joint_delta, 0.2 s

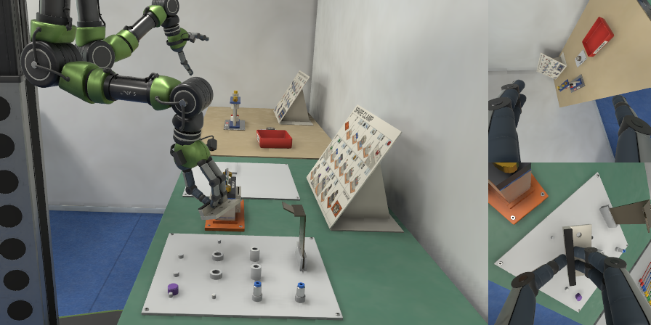R joints 32 -16 104 8 -99 15, 354 -380 916, 37 -28 -88, 57 -68 46, 5, tips 0 -10 144, 12 12 146, -12 11 147. L joints 35 -4 130 0 -106 0, 469 490 1189, 71 50 -50, -41 -28 -87, 126, tips 0 75 145, 12 -74 147, -12 -74 147. Torso joints 825. Base. Camera 160 -1295 1282, 27 92 -28, 96 -27 4

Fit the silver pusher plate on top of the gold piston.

R412502521382462367495t500522488i500480490m500479490 B500500500
